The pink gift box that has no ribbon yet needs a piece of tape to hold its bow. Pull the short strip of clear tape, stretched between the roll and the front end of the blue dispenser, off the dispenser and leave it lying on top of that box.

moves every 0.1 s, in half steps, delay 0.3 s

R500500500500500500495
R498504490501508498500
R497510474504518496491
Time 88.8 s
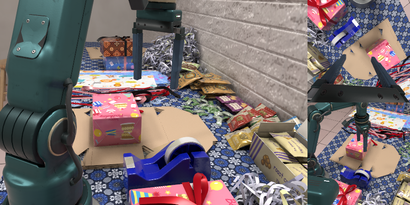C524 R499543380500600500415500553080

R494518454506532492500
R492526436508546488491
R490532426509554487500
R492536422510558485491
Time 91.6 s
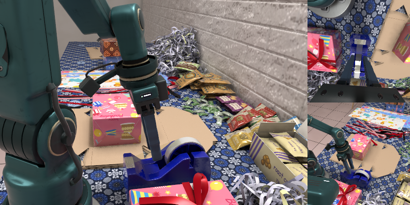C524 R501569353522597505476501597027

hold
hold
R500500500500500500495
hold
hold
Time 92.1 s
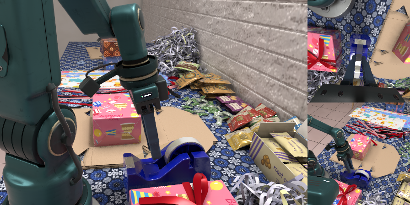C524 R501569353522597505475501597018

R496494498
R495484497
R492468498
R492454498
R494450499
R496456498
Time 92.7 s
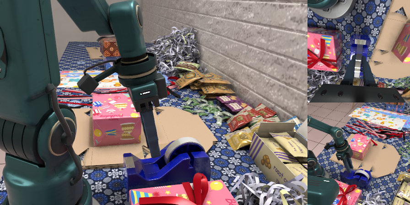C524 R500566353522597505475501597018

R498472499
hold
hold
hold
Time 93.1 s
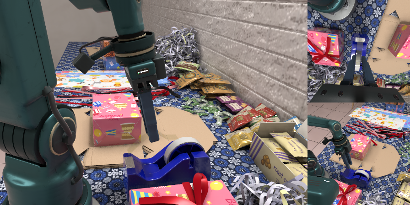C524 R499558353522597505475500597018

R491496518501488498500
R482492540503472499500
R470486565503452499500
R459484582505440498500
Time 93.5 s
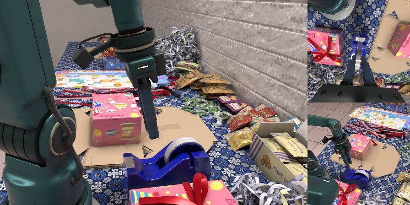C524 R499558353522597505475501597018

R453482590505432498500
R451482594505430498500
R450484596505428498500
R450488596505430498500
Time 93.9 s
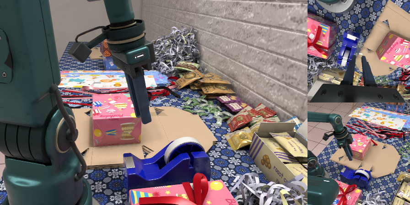C524 R493555367520597515442500582018

R450494596505430498500
R451502594505430498500
R453514593505428498500
R457526590505430498500
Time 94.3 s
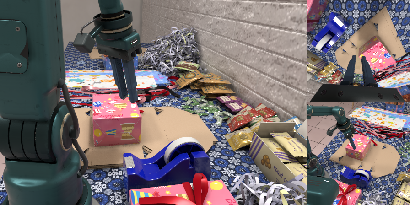C524 R483553384513596524413500549018

R465542579505442498500
R474552561503456499500
R487552540503474499500
R495544524
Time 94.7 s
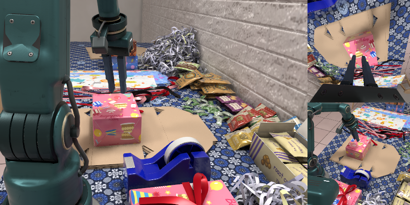C524 R476557400503595530400500509018

R498530513
R499518506
R501510503
hold
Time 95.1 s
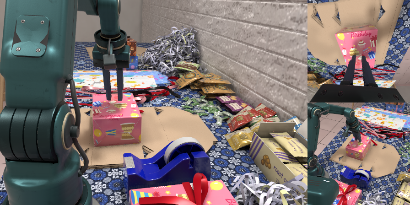C524 R474565406500595531400501497018

hold
R500500500
hold
R500500500500500500516
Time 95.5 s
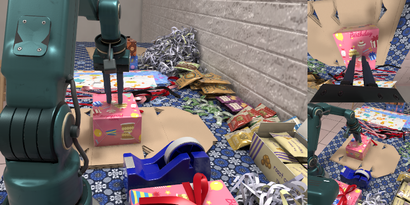C524 R474566406500595531400500498018

hold
hold
hold
R500496500500500500514
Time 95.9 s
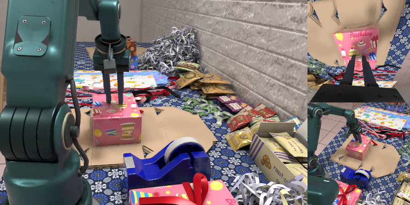C524 R474566406500595531400500498034

R501482494
R499464488500500500520
R500438478
R499418470500500500512
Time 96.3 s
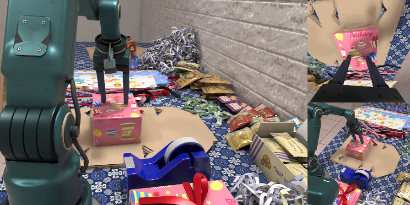C524 R474565406500595531400500498048

R502414470
R502426474
R502454483
hold
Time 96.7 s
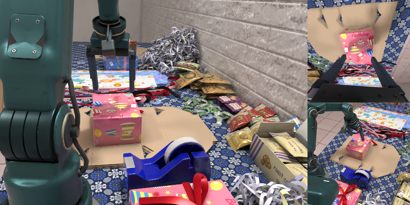C524 R474552401500595531400500498080

hold
hold
hold
hold
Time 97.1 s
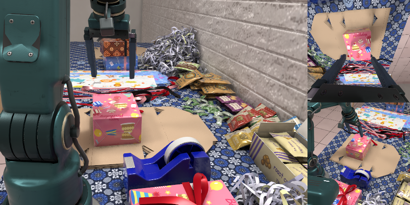C524 R474546399500595531400500498080

hold
hold
hold
hold
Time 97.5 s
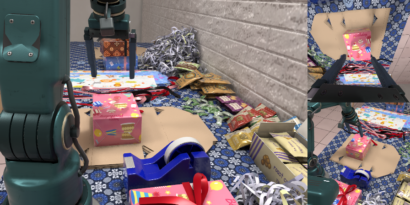C524 R474546399500595531400500498080

hold
hold
hold
hold
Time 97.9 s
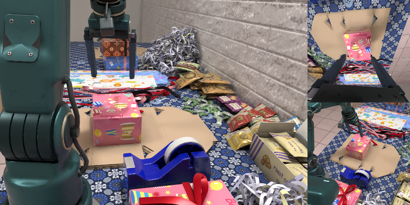C524 R474547399500595531400500498080

done
